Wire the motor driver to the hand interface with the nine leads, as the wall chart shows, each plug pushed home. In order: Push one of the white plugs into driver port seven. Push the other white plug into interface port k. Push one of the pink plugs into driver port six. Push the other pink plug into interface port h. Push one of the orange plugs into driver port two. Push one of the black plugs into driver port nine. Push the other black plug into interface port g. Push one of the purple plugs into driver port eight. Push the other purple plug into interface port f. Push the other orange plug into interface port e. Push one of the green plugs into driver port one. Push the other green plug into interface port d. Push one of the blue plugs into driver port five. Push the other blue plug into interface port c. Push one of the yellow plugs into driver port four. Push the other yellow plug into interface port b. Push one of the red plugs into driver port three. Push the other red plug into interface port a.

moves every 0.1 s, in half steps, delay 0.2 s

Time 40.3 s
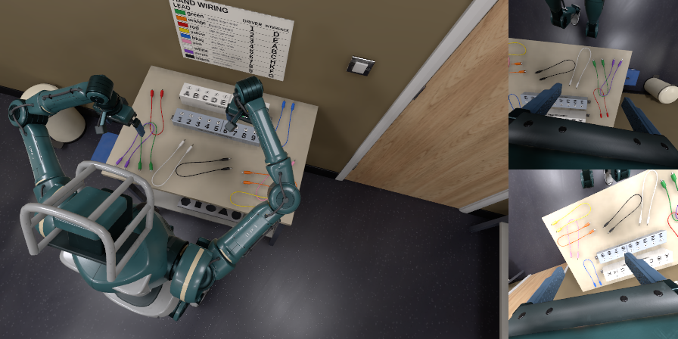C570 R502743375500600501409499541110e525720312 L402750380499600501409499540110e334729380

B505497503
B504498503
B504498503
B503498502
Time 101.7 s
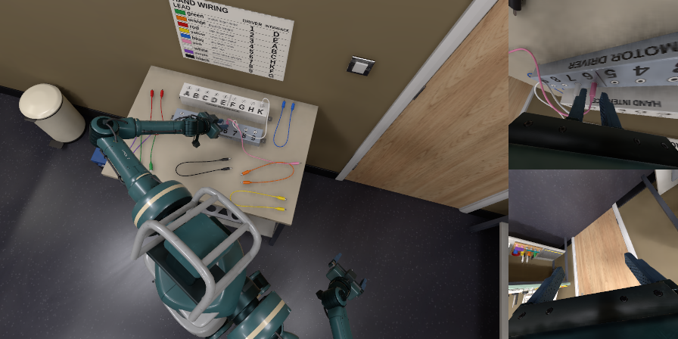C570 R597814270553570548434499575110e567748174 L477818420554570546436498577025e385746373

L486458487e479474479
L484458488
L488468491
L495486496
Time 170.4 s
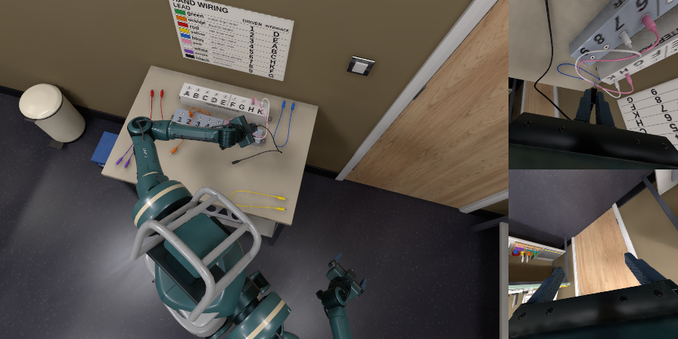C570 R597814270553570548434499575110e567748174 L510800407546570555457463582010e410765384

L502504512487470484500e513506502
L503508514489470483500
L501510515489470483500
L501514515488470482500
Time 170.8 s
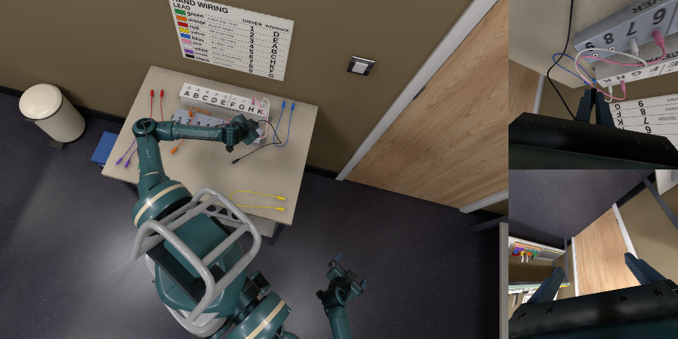C570 R597814270553570548434499575110e567748174 L511801410541570558436477573010e413768384

L501514513489470481500
L501514513491472484500
L500510509495482491500
L499502503498494496500
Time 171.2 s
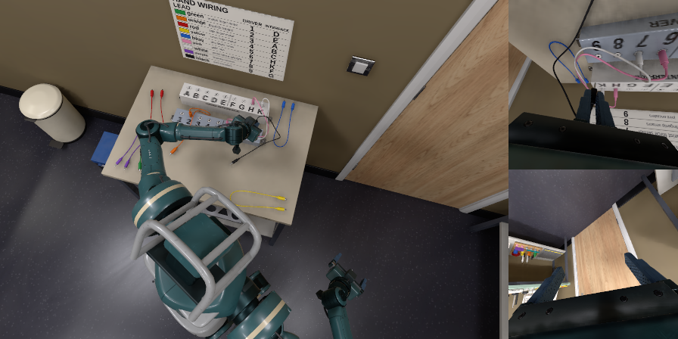C570 R597814270553570548434499575110e567748174 L511803413537570561418494557010e415771384

hold
hold
hold
L502520504
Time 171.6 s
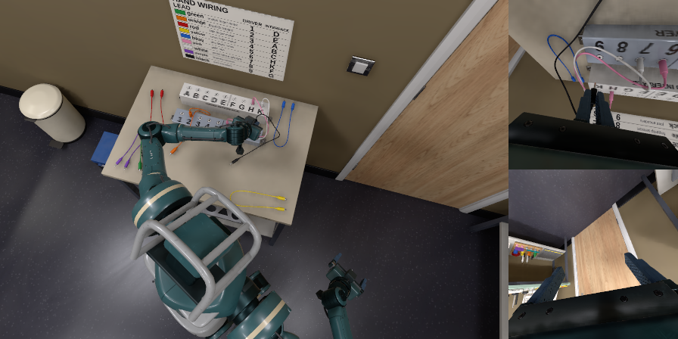C570 R597814270553570548434499575110e567748174 L511804414535570562414499550010e416772383

L504538507
L503544505
L501540502
L499532498
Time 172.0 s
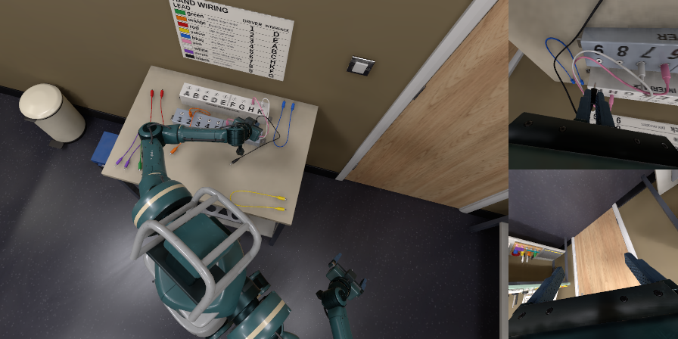C570 R597814270553570548434499575110e567748174 L511809415535570562414498551010e416774383

L500526496
L500520496
L498516496
L499508498
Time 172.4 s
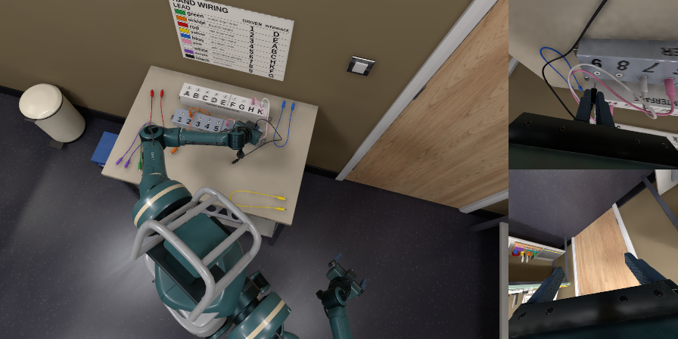C570 R597814270553570548434499575110e567748174 L511816415535570562414498551010e416777382

hold
hold
L500500500
hold
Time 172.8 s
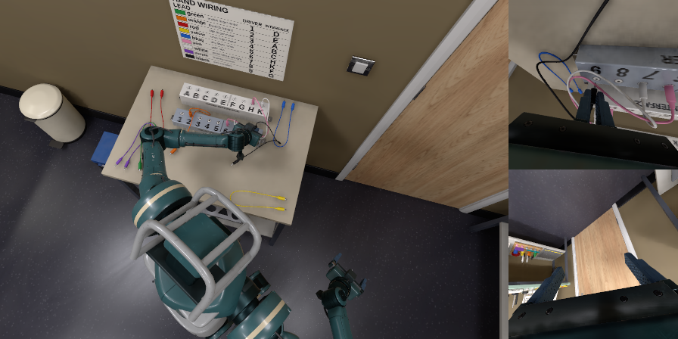C570 R597814270553570548434499575110e567748174 L511818414535570562414498551010e416777381

hold
hold
hold
hold
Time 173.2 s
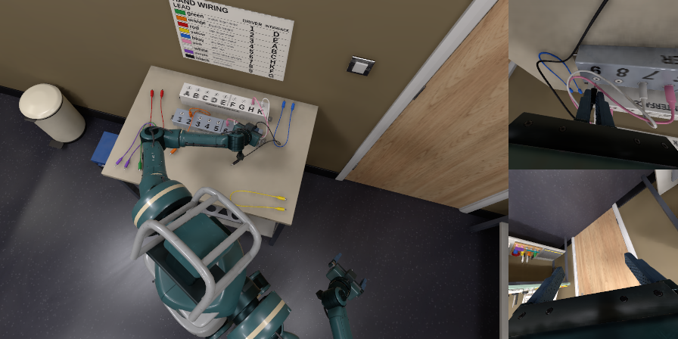C570 R597814270553570548434499575110e567748174 L511818414535570562414498551010e416777381

hold
L498506501
L497510499
L497510499
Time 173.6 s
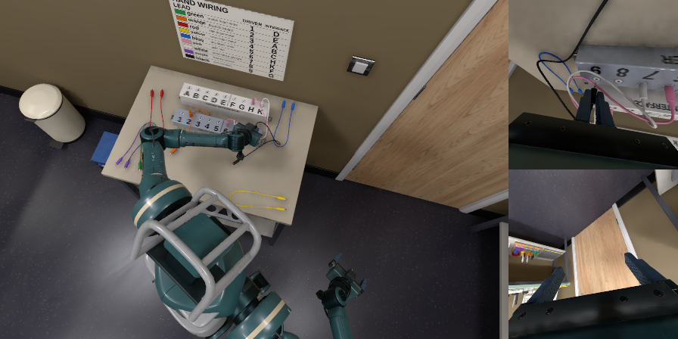C570 R597814270553570548434499575110e567748174 L511818414535570562414498551010e416777381

L498506501
L500506500
L500508500
L500510500
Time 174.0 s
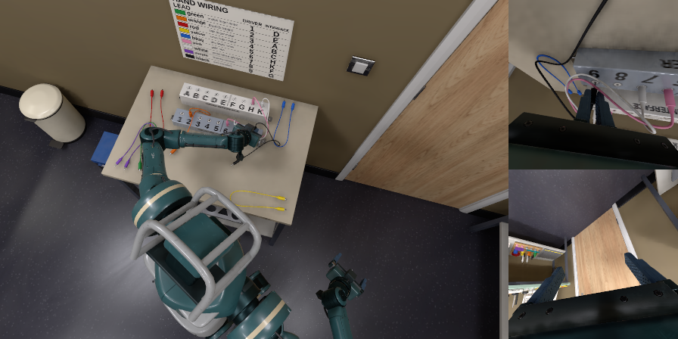C570 R597814270553570548434499575110e567748174 L511820414535570562414498551010e416778381

L500512500
hold
hold
hold
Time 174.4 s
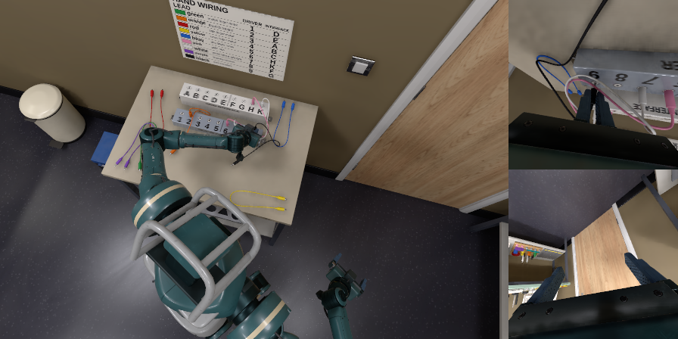C570 R597814270553570548434498575110e567748174 L511820414536569563414499551010e416778381

hold
hold
hold
hold
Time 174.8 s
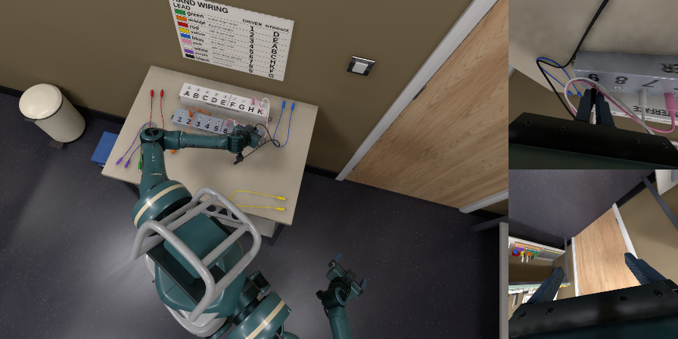C570 R597814270553570548434499575110e567748174 L511821414535570562414499551010e416778381

hold
L499508503
L499512503
L499514503
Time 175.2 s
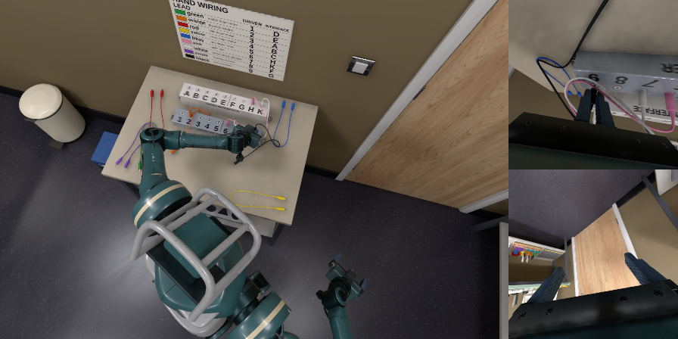C570 R597814270553570548434499575110e567748174 L511821414535570562414499551010e416778381

L499518503
L499520503e501498502
L499520503
L499520503
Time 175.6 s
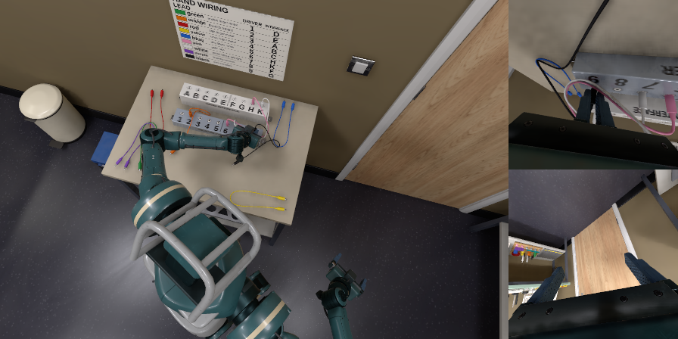C570 R597814270553570548434498575110e567748174 L511822414536569563414499551010e416779380

hold
L499516503
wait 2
L499518503
L499520503
L499522503
hold
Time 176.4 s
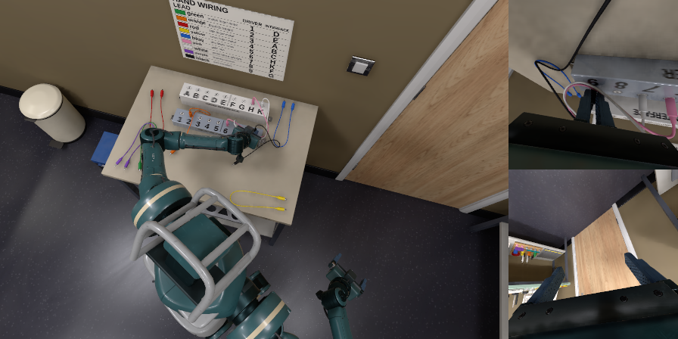C570 R597814270553570548434498575110e567748174 L511823414536569563414499551010e416778381

hold
L499514503
L499506503
L499502503
L499498503
hold
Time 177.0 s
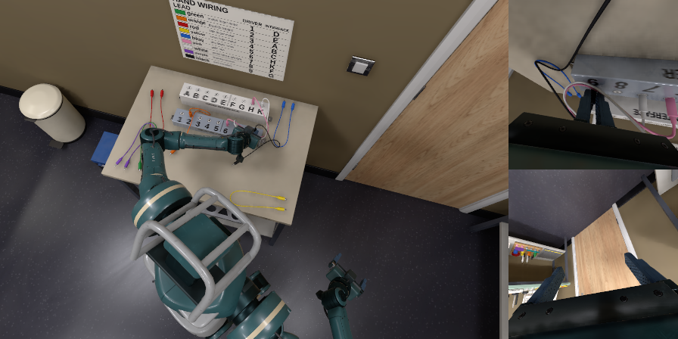C570 R597814270553570548434499575110e567748174 L511823414536569563414499551010e416778381

hold
L498498501500500500514
hold
hold
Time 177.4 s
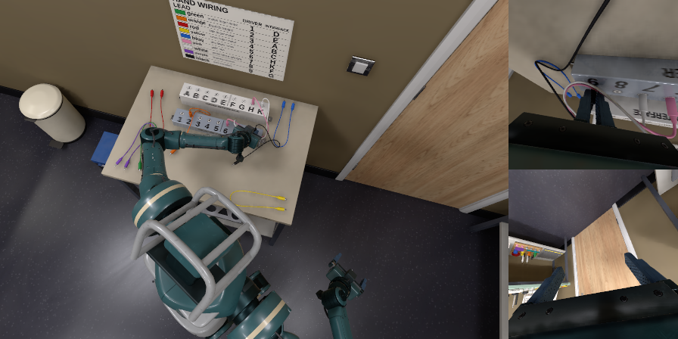C570 R597814270553570548434499575110e567748174 L511823414536570562414499551010e416778381

hold
L499494494
L491482484
L487470480
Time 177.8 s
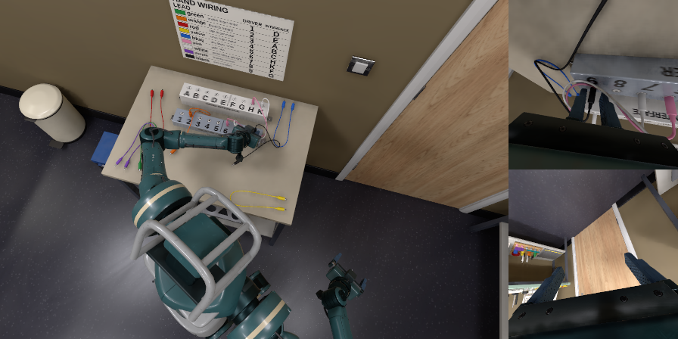C570 R597814270553570548434499575110e567748174 L511823414536570562414499551024e415778381

L488462482
L490456482500500500505
L490454482
L489454483501500502506
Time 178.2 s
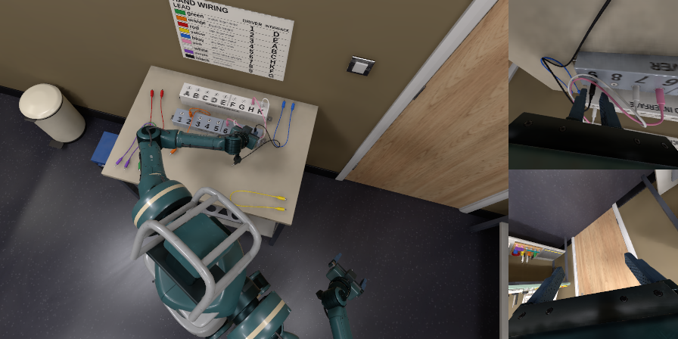C570 R597814270553570548434499575110e567748174 L508817411536570562414499551024e413776381

L489454483
L491466487
L497484495
hold
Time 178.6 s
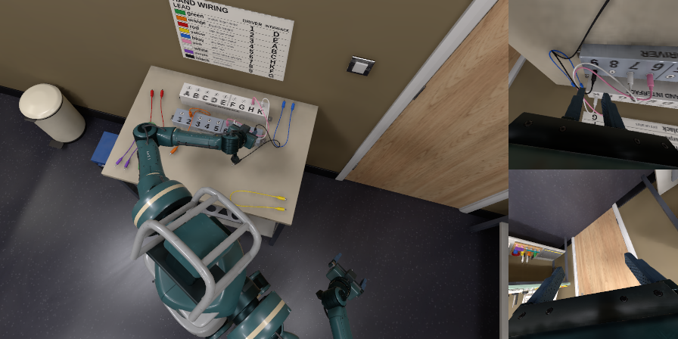C570 R597814270553570548434499575110e567748174 L506807407535570562414498551032e411772382

hold
hold
L494502489488504507500
L489502481474506514500
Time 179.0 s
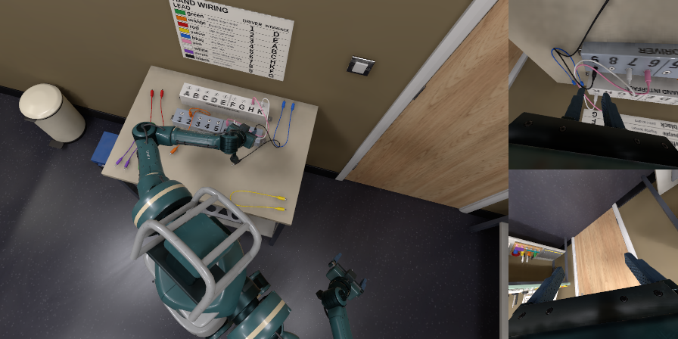C570 R597814270553570548434499575110e567748174 L506805406535570562414498551032e411771382

L486500478471508518500
L487500477472508520500
L488502479472508520500
L488500479472510520500
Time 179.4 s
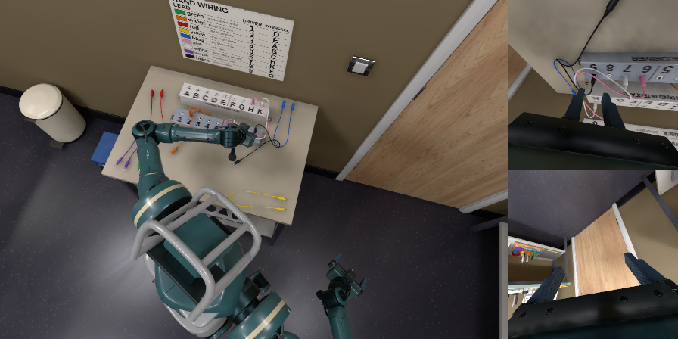C570 R597814270553570548434499575110e567748174 L504805402531581549416498555032e412769383

L487500480472508520500
L488500479472508520500e524492510
L492502482473508522500
L490502482474508523500
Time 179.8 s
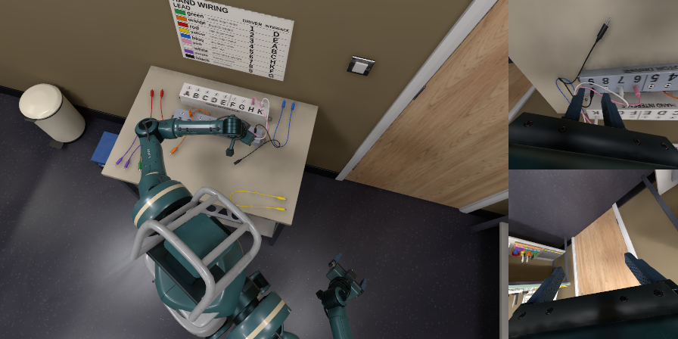C570 R597814270553570548434499575110e567748174 L501805398520594529420498560032e416768385

L490502482475508521500
L491502484475508521500
L491506484474508523500e535494506
L491510484474508523500e533486507
